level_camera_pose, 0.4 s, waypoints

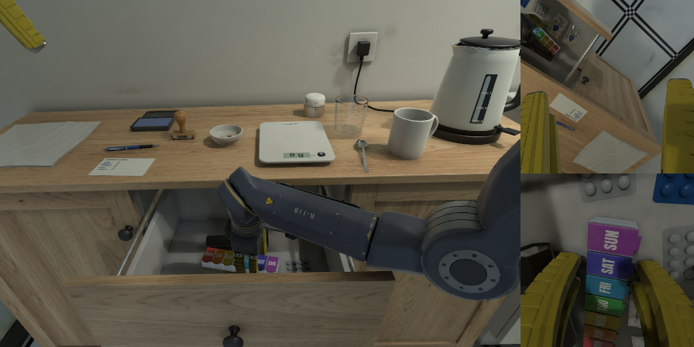R -36 561 474, 3 99 15, -21 15 -97, 59. L -308 53 308, 0 100 0, -73 0 -69, 110. Camera 1163, -2 54 84, 100 4 0
R491640369503599515479515403059 L423513327500600500427500431110

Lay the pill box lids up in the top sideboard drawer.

R491636368503599515479515403059
